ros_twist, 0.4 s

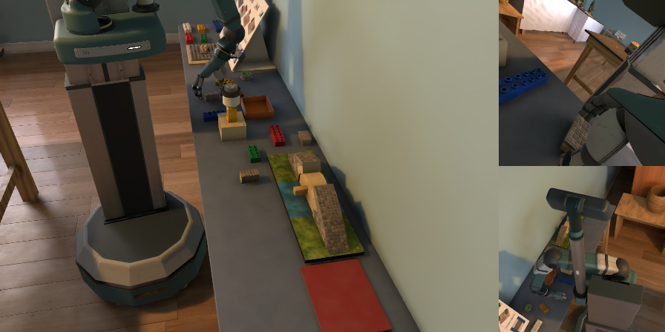R -4 359 823, 14 1 -99, 6 -100 0, 67, tips 16 6 124, 21 87 126, 4 88 125. Base. Camera 1341 58 1565, -74 25 -62, 32 95 1

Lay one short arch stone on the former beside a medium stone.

twist: {linear: {x: 0.000, y: 0.000, z: 0.000}, angular: {x: 0.00, y: 0.00, z: 0.00}}
gripper: {position: 0.054}
thumb: {thumb_x: -0.002, thumb_y: 0.018, thumb_z: 0.000}
index: {index_x: 0.000, index_y: -0.015, index_z: 0.000}
middle: {middle_x: 0.000, middle_y: -0.021, middle_z: -0.001}
cmd_vel: {linear: {x: 0.000, y: 0.000}, angular: {z: 0.000}}
